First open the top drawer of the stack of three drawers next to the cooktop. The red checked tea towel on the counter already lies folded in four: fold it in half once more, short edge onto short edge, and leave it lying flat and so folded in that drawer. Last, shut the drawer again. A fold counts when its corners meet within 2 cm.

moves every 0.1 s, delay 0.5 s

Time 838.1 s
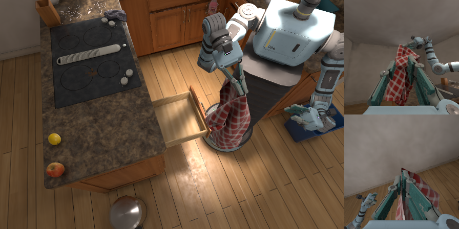C564 R554625332536535413411540478002e540663397 L616662329413450499499500600029e696717376

hold
hold
L500500501
hold
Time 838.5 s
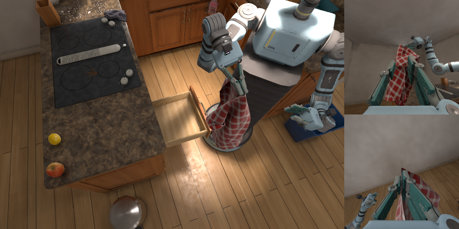C564 R554625332536534413411540478002e540663397 L616662329413450499499501600029e696717376

hold
R506501496500498498500 L503498496500500499540
R511503491500496496500 L506496491500500497540
R514504489500496495500 L509495488500500495540
R514504489499496496500 L509495487500500495540
R514504490499496496500 L508496488500500496528
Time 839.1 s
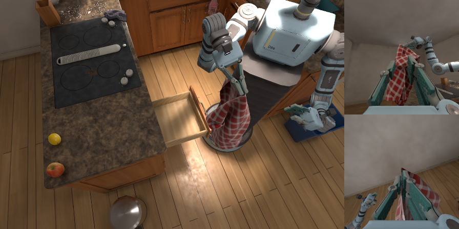C564 R554625332536535413411540478002e540663397 L616662330413450499499501600029e696717376

R513505490500496495500 L508495490500500496500
R512505491500496495500 L507495490500499495500
R512505492499496495500 L507495490500499495500
R512504491499496495500 L508495489500500496500
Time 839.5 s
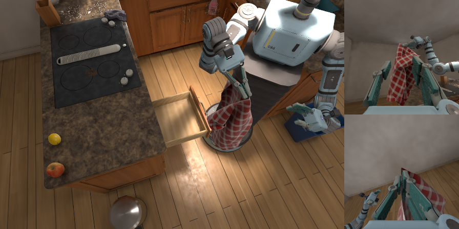C564 R558626329542533415414544475002e543665395 L618661327411454499499501600062e700714372

R513504489500496495500 L508496489500500496500
R513504489500496495500 L508495488500499496500
R513505490500496496500 L508495488500499496500
R512504490499496496500 L507495489500500495500
